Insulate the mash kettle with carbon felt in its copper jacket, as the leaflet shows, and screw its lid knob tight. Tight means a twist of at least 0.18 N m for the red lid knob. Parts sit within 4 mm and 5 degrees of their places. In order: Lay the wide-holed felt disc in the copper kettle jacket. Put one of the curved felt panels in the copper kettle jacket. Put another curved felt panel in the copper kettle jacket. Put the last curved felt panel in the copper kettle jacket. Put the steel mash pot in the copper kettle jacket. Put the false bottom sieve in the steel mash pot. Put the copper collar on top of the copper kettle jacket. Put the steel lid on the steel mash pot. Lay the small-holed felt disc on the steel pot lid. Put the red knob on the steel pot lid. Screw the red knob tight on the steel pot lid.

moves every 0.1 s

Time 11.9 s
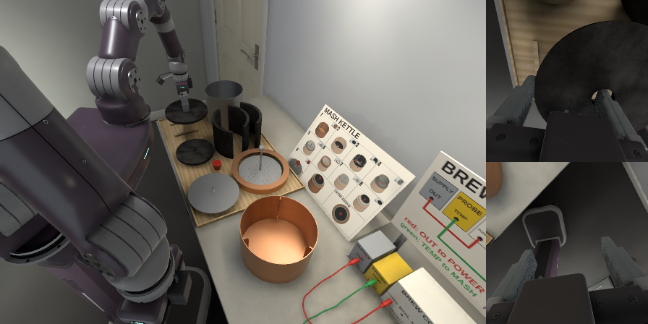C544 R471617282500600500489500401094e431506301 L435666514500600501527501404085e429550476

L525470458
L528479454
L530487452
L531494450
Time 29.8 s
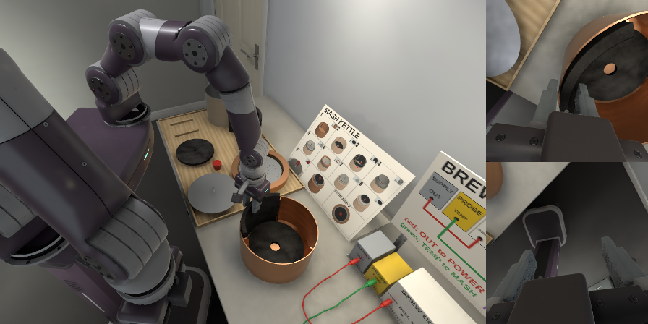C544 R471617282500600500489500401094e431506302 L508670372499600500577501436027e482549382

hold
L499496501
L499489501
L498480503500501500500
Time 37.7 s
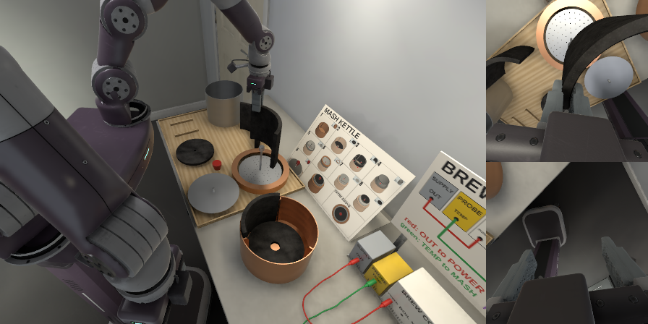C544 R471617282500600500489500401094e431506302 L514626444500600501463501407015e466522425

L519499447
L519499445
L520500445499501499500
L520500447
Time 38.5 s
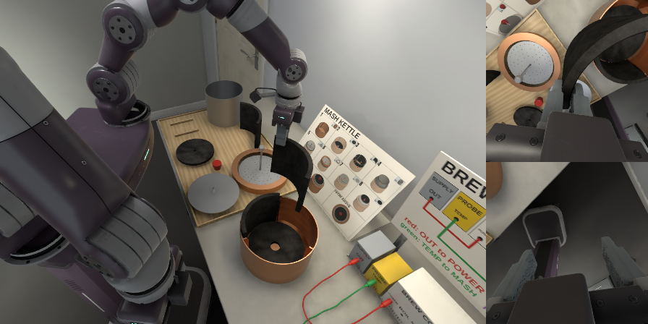C544 R471617282500600500489500401094e431506302 L531626397499600501461500408015e475527403

L519500450499501499500
L517501454
L513505466
L507508480
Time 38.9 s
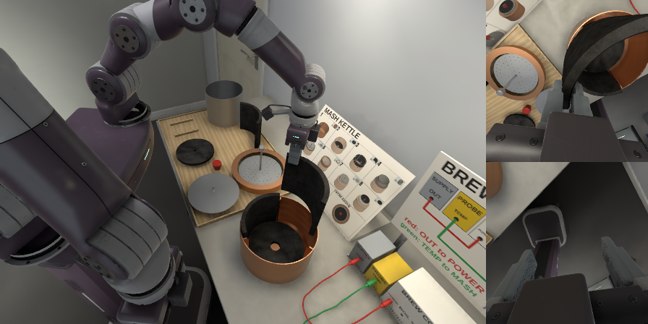C544 R471617282500600500489500401094e431506302 L538628380500600501460500408015e480533393

L503506491
hold
hold
hold
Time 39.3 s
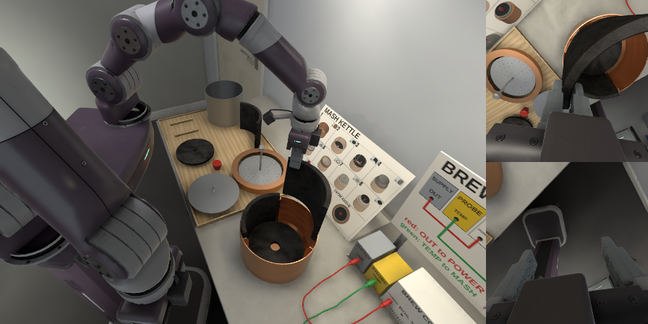C544 R471617282500600500489500401094e431506302 L538629378500600500460500408015e481535392

hold
hold
L499499501
hold
hold
L499499501
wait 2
L500500500
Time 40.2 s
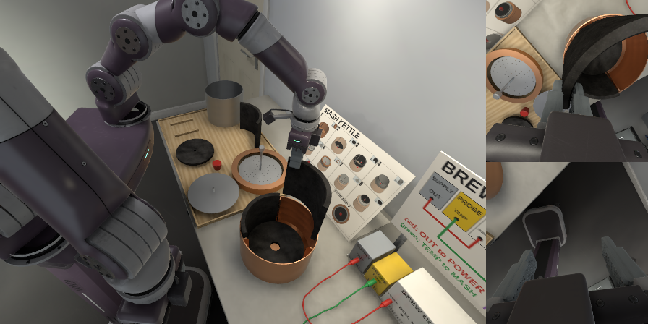C544 R471617282500600500489500401094e431506302 L538629379500600500460500408015e481535392

L500502499500501500500
L500506499
L499510500
L499513501
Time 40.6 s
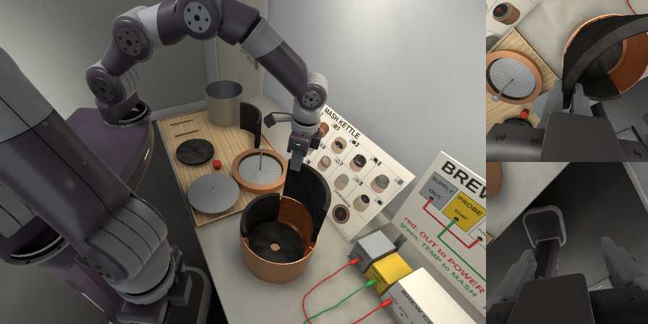C544 R471617282500600500489500401094e431506302 L539632378500600500460500409015e482537391

L499516501
L499523501
L498530501499500499500
L498535501
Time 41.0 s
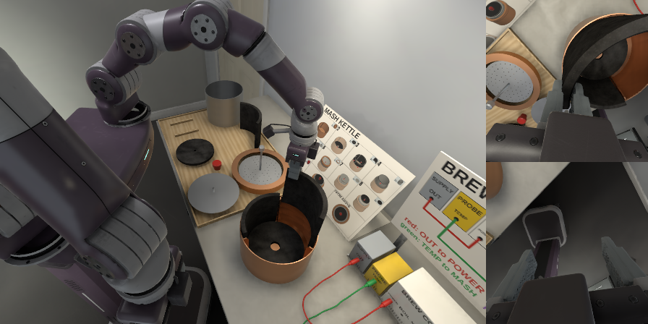C544 R471617282500600500489500401094e431506302 L539642378500600500460500409015e485542391

L499535501
L499535500
L499535500
L500534500
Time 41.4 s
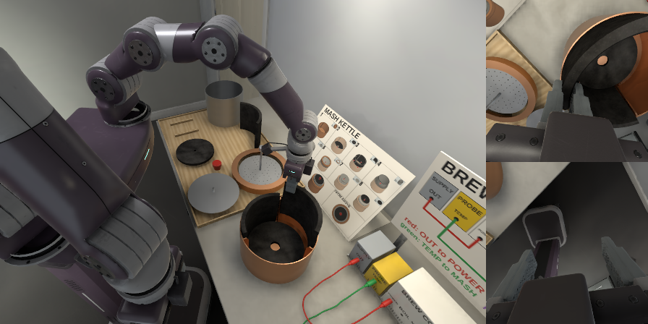C544 R471617282500600500489500401094e431506302 L539657378500600500460500409015e489552390

L499532500
L499523500
L499515500
L499509501
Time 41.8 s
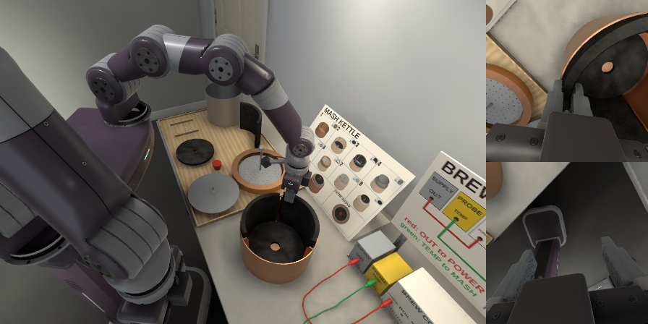C544 R471617282500600500489500401094e431506302 L539668378500600500460500409015e492560389

L499506501
L499502501
hold
hold
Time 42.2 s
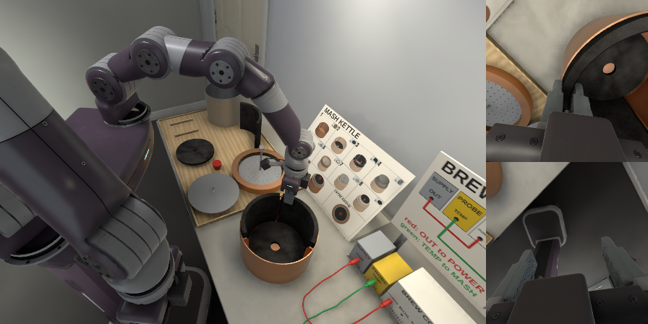C544 R471617282500600500489500401094e431506302 L539670378500600499460500409015e492562390

hold
L499500500500500500514
L499499500500500500513
hold
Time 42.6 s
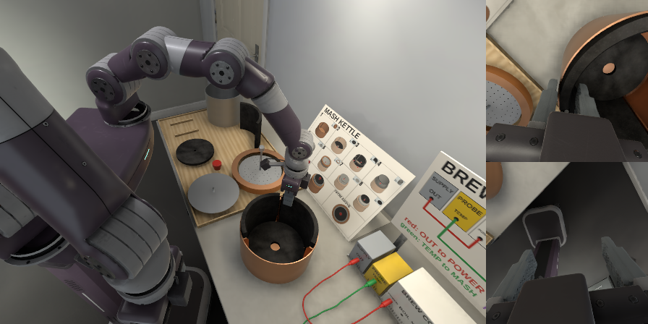C544 R471617282500600500489500401094e431506302 L539670378500600500460500409028e492562389

hold
L499499501
L499497501
L499488501
L498478503500498500500
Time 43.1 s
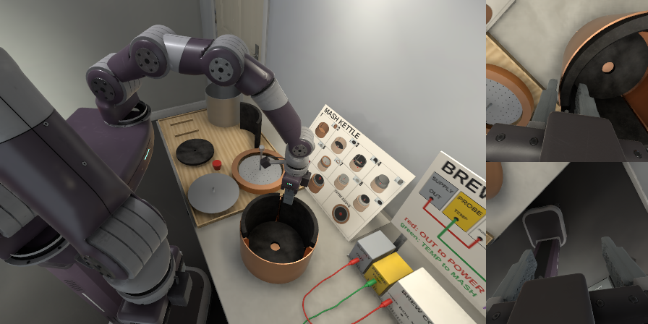C544 R471617282500600500489500401094e431506302 L539667379500600500460500408028e491560390

Re501501500 L495470515500491500500e497472509
L492469529500483500516
L490477543500475500500
L487489552500470501500
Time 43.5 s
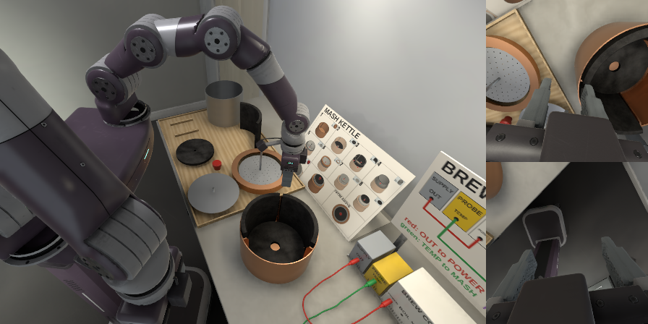C544 R471617282500600500489500401094e431506302 L536656392501600499486500401044e489548396

L487495556500468501500
L487496557500467501500
L486495556501467501500
L485495556501468500500
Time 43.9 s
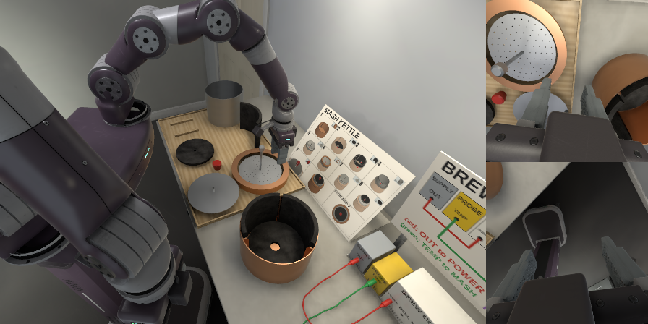C544 R471617282500600500489500401094e431506302 L531655415500600499533499406044e487544410

L486496557501468500500
L486496557500467501500
L486495556501467501500
L486495556501467500500
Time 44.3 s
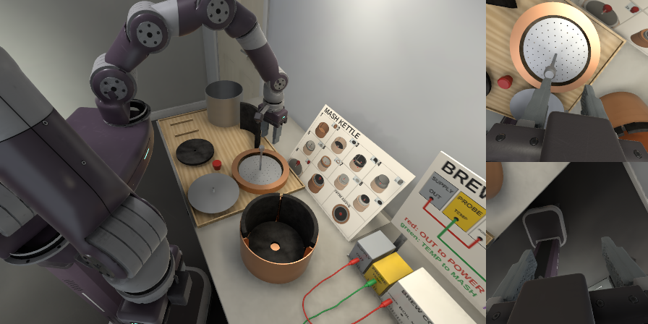C544 R471617282500600500489500401094e431506302 L526653439500600499573500431044e484542424

L486495556501468500500
L486495556501468500500
L486496555501467500500
L486496556501467500500
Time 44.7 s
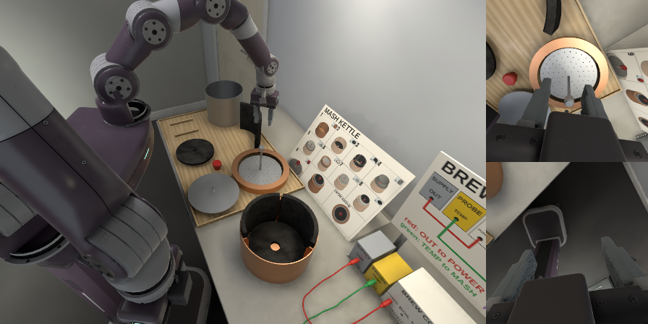C544 R471617282500600500489500401094e431506302 L521651462501600499596499472044e479543438

L486495554501469501500
L488495549501472501500
L491496537501478500500
L493498525501485500500
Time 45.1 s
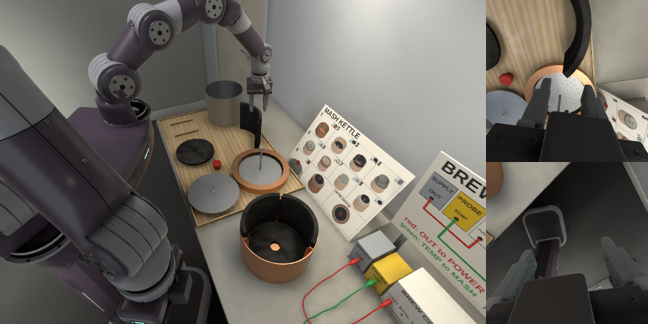C544 R471617283500600500489500401094e431506302 L517650480500600500600500508044e476546448

L496498512
L498498503501498500500
hold
L499499499
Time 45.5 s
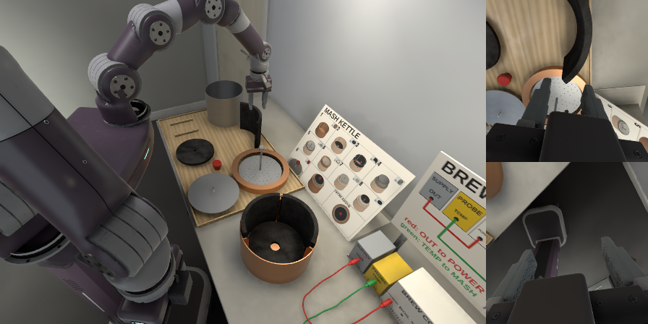C544 R471617282500600500489500401094e431506302 L517650482500600500599500512044e475547450

hold
hold
hold
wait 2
L501506505
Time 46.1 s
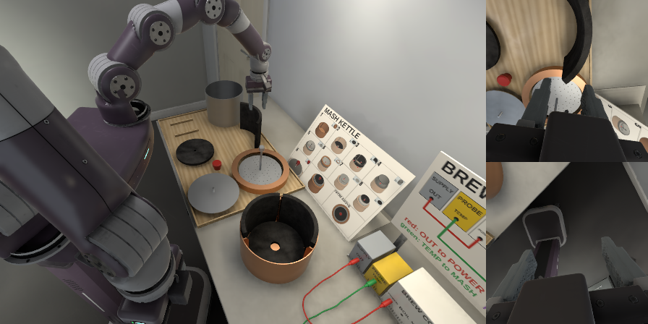C544 R471617282500600500489500401094e431506302 L517650483500600501599500512044e475547450

L503513513
L506522522
L508527527500500499500
L506528522
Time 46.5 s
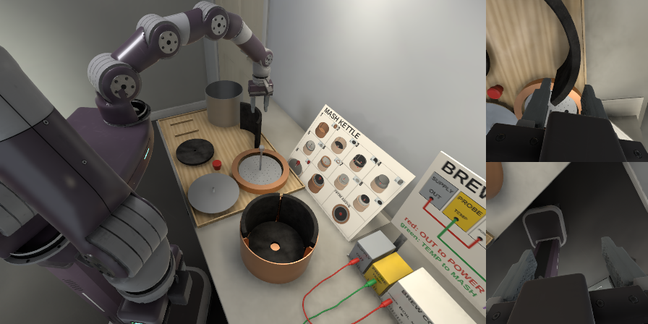C544 R471617282500600500489500401094e431506302 L519659490499600500599501512044e477559455

L504525515
L502520507
L500515501
L500507499
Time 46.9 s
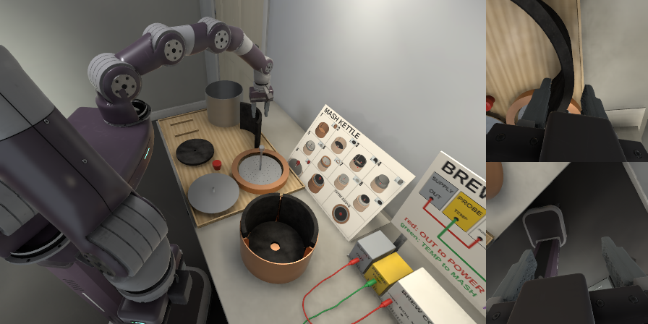C544 R471617282500600500489500401094e431506302 L521668495500600500599500512044e478570458

hold
hold
L499499499500500500465
hold
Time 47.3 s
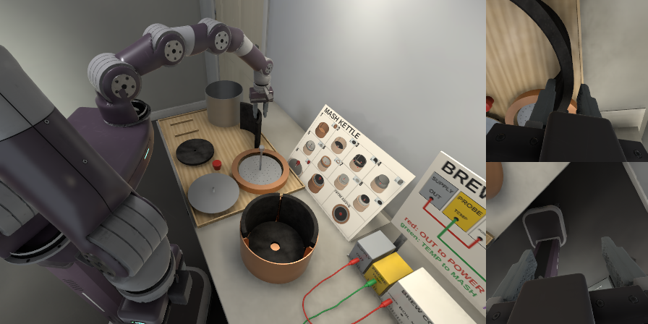C544 R471617282500600500489500401094e431506302 L521669495500600500599500512033e478571458

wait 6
L499498499
hold
hold
L499488498
L498477495500502500500
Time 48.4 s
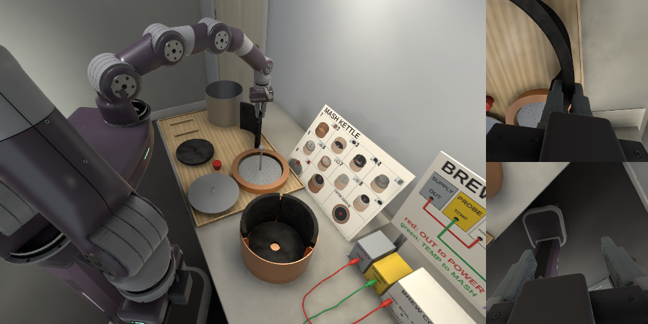C544 R471617282500600500489500401094e431506302 L521668494500600500599500512015e478569457

L498467486500505500500
L498462475500509500500
L498460464500513500500
L498463458500515501500
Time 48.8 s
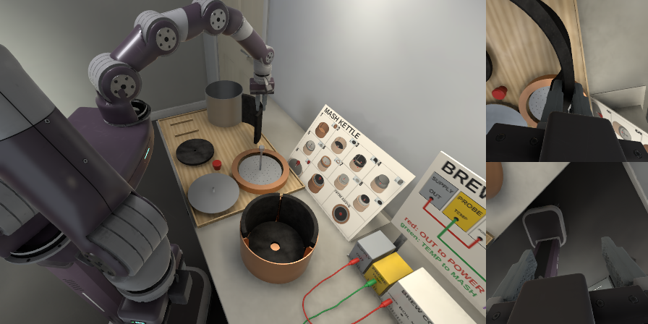C544 R471617282500600500489500401094e431506302 L521655488501600501600499502015e477553451

L498464455499517501500
L498465455499517501500
L498465454499517501500
L498466454499517501500
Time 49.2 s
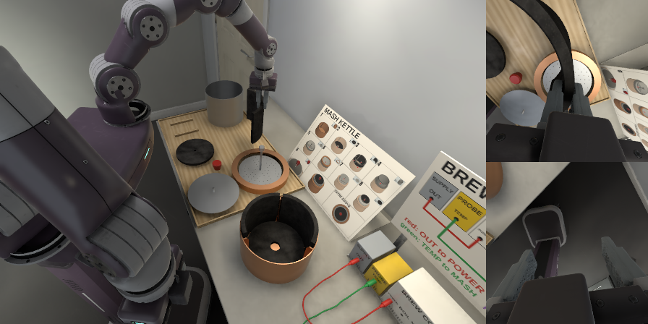C544 R471617282500600500489500401094e431506302 L520639467501600501597500476015e474536439

L497470451499518501500
L497475448499519501500
L498483446499520500500
L499489444499521500500
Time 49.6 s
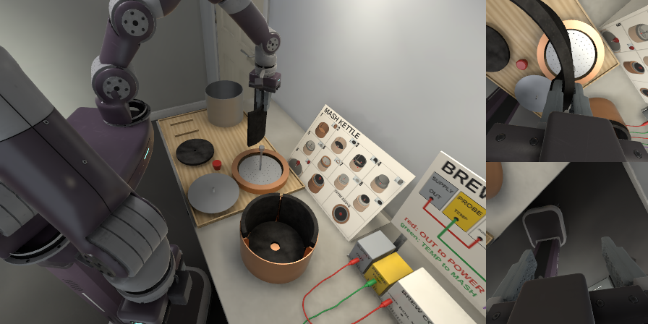C544 R471617282500600500489500401094e431506302 L520629446501600501587500451015e470525427

L499494444499521501500
L498497443500521501500
L498498444499521500500
L497498444499522500500
